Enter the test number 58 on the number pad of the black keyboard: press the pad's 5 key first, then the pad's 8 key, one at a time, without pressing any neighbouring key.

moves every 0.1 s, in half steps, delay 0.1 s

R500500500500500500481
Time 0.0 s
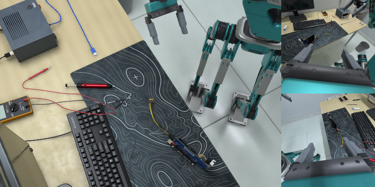C566 R535748410534561428409502459094e526770497 L618743366417554511515504599094e716765368

R488510499
R470526496502502502462
R449544488502502504500
R429560479502502506460
R418566468504504506464
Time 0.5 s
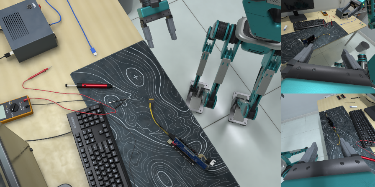C566 R527755408532562428408500460069e527772498 L618743366417554511515504599094e716765368

R415564462504506506460
R415560454503506510463
R416556448505508512460
R418550440505508512462
R419548434505510514500
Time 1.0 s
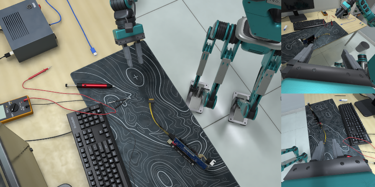C566 R504772395523567429407495464024e523768494 L618743366417554511515504599094e716765368

R421544430507512517500
R425540426507512519500e453412457
R436534437507510519500e459398461
R455522461505508514500e472400470
R466516473503508512500e480370469 Le500498500
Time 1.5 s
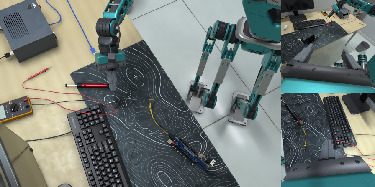C566 R485784378507574433406483471000e511748483 L618743366417554511515504599094e716765368

R470516474503508512500e487366451
R474518470503508510500e496400440
R470520466503508510500e499434428
R455534457509512519500e505442400
R444548444512516525500e513456375
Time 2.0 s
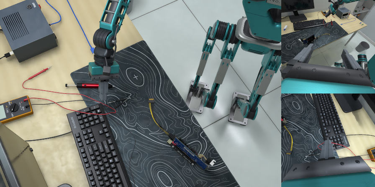C566 R476789370494576436406474477000e509720469 L618743366417554511515504599094e716765368

R450550446510516525500
R461546461508514523500
R474532478507510517500
R485518487503506510500
R492510493
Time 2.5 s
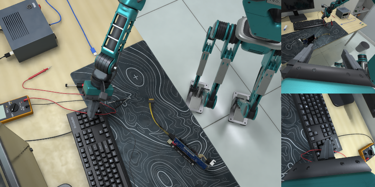C566 R466801359472578445411458485000e513715442 L618743366417554511515504599094e716765368

R498504498502502502500
hold
hold
R500502500
hold
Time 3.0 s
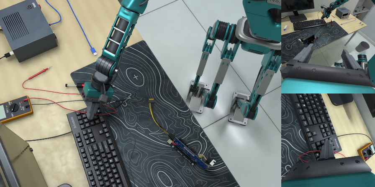C566 R465802359470578446411456486000e514715439 L618743366417554511515504599094e716765368

R500500500
R500498500 L500504500
R500498500e502502504 L500510500e498512500
Re502506506 L500518500e498520498
Re503510508 L500526500e498526498
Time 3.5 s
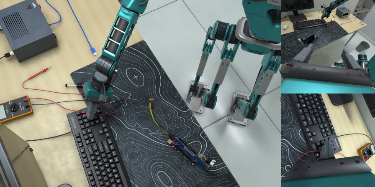C566 R465802359470578446411456486000e514715439 L618745366417554511515504599094e716766368

Re503510508 L500530500e500530500
Re503512510 L500534500e500534500
Re505514510 L500538500e500538500
Re505518510 L500540500e500540500
Re505518510 L500536500e500538498
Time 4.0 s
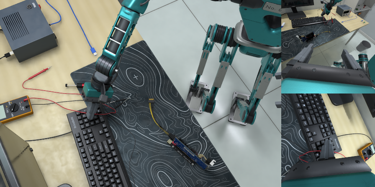C566 R465802359470578446411456486000e515719441 L618754366417554511515504599094e716775368

Re505516510 L500534500e500534498
Re503516508 L500530500e500530500
Re504512506 L500524500e500524500
R500502500 L500518500e500518500
L500510500e500510500
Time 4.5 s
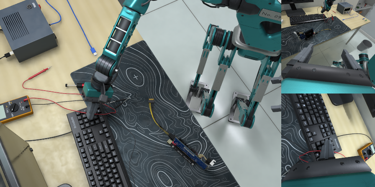C566 R465802359470578446411456486000e516723444 L618762366417554511515504599094e716784368

hold
hold
R498514498
R498526496
R498530496
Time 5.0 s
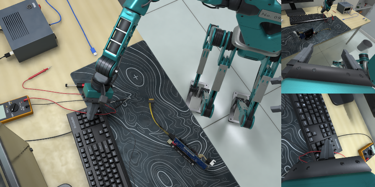C566 R465804359470578446411456486000e516725443 L618763366417554511515504599094e716785368

R498526498
R500524500
R500522500
R500514500
hold
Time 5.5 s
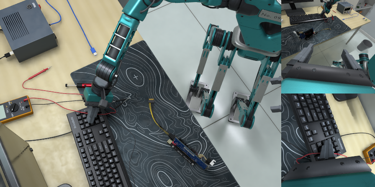C566 R465810358470578446411456486000e515729441 L618763366417554511515504599094e716785368

R500490500
R498480500
R488478495
R479488490
R479502490
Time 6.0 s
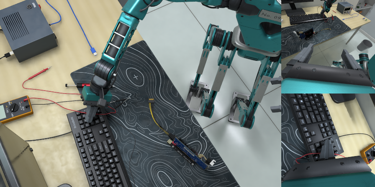C566 R463806357470578445411456486000e515728442 L618763366417554511515504599094e716785368

R486512495
R494518498
R498522500
R500514500
hold
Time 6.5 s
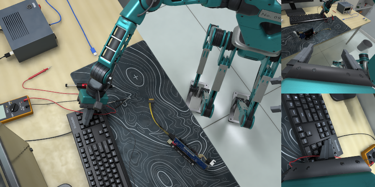C566 R460810356470578446411456486000e514733440 L618763366417554511515504599094e716785368

R500502500
hold
R500500500
R500488500
R500472502500500500514
R504452506498500500510
R509440513498500500533
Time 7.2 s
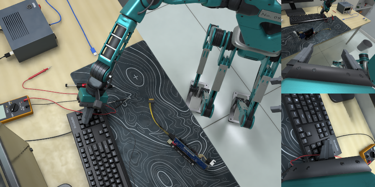C566 R461806357470578445411456486000e514732441 L618763366417554511515504599094e716785368

R514430523
R518422531502500500540
R521422540502500500540
R525426544500500500540
R527438546500500500540
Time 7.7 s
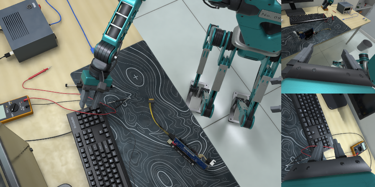C566 R465786365470578445411456486039e517718452 L618763366417554511516504599094e716785368

R525448544500500500540
R518464533502500500540
R512478523502500500532
R507492513
hold
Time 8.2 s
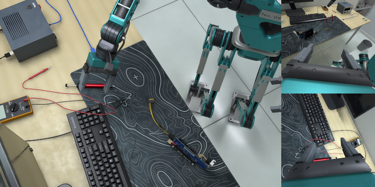C566 R470776374470578445412456486084e522709464 L618763366417554511516504599094e716785368

hold
hold
hold
hold
hold
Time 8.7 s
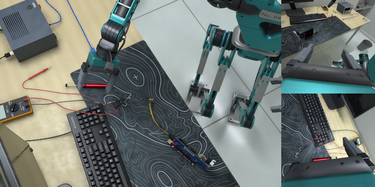C566 R470776374470578445412456486094e522708464 L618763366417554511515504599094e716785368

hold
hold
hold
hold
hold
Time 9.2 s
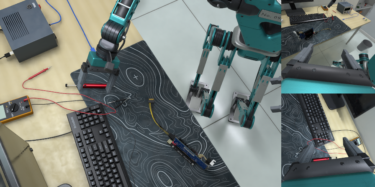C566 R470776374470578445412456486094e522708464 L618763366417554511515504599094e716785368

done
